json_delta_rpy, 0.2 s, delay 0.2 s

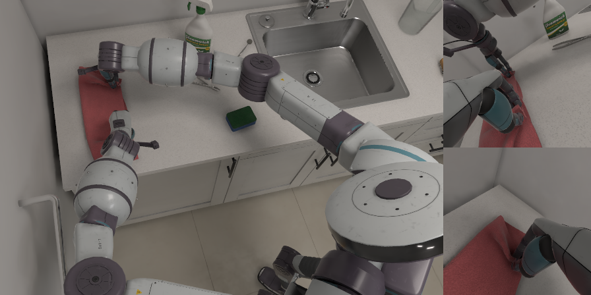R 973 -210 26, -12 11 -99, 72 -67 -16, 0, tips 20 44 153, 25 65 155, 5 63 153. L 808 -66 27, 11 -10 -99, -72 68 -14, 14, tips 21 -43 152, 30 -77 154, 6 -78 154. Camera 322 365 1300, 13 -40 -91, -86 -50 10

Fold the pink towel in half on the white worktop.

{"right": {"position": {"x": 0.0, "y": 0.1, "z": 0.0}}, "left": {"position": {"x": -6.9, "y": 5.1, "z": -0.2}, "rotation": {"roll": 0.1, "pitch": 0.1, "yaw": 0.0}, "grip": 0.25, "thumb": {"thumb_x": 0.0, "thumb_y": 1.2, "thumb_z": 0.1}, "index": {"index_x": 0.1, "index_y": 1.3, "index_z": 0.9}}}
